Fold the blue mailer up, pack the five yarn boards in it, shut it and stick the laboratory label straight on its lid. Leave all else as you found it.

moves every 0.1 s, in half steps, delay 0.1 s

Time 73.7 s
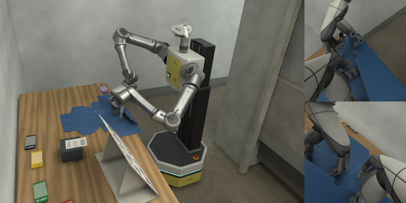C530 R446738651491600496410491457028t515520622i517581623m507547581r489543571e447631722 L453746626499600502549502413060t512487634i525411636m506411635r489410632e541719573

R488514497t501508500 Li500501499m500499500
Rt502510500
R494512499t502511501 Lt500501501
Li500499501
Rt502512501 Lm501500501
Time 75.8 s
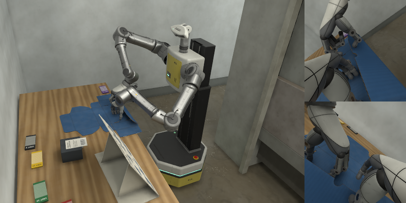C530 R447736652491599496410490457023t515525624i517581623m507547581r489543571e448629722 L453746626500600502549502413059t512487634i525412635m507411635r489410632e541719573

R527494513t500501499e504494497
R527498513t500498499e503496495
R527500513t500497499e503500495 Li499498500
R526500515t499496500e503500495
R526502515t499496500e503500495
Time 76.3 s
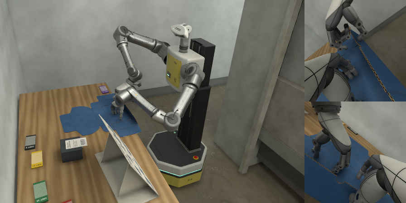C530 R453734655490599496411489457023t516525622i517581623m507547581r489543571e449627722 L453746626499600502549502413060t512487634i525411635m507411635r489410632e541719573

R525504514e502502492 Li500499500
R525506512t500498500
R524508511t500498500 Li501500500
R520510509t500499500
R514508507
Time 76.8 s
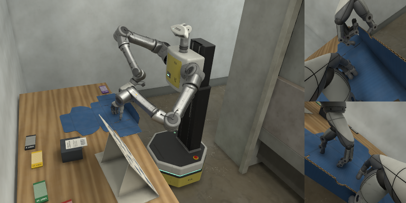C530 R460736658490599496411489457027t515521622i517581623m507547581r489543571e449628719 L453746626499600502549502413060t512487634i525410635m507411635r489410632e541719573

R508506506 Li500501500
R505504504 Lm499500500
hold
hold
L504518500i500501500
